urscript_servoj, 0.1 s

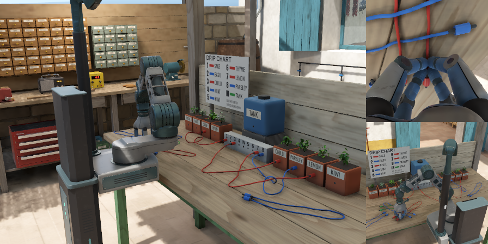R joints 5 -86 34 101 0 45 -82, 290 385 865, 0 0 -100, -95 30 0, 5, tips 0 -10 159, 13 0 159, 0 14 159, -13 0 159. Torso joints 593. Base. Camera -435 -1427 1466, 46 86 -24, 88 -48 -3
servoj([0.0896, -1.5019, 0.5906, 1.7615, 0.0026, 0.7911, -1.4282])
rq_move(247)
set_thumb([0.000, -0.010, 0.159])
set_index([0.013, 0.000, 0.159])
set_middle([0.000, 0.014, 0.159])
set_ring([-0.013, 0.000, 0.159])
set_torso([0.593])
set_base([0.000, 0.000, 0.0000])

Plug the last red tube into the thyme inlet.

servoj([0.0837, -1.4958, 0.5465, 1.7555, 0.0034, 0.8424, -1.4288])
rq_move(255)
set_thumb([0.000, -0.004, 0.156])
set_index([0.005, 0.000, 0.156])
set_middle([0.000, 0.004, 0.155])
set_ring([-0.004, 0.000, 0.155])
set_base([0.000, 0.000, -0.0002])
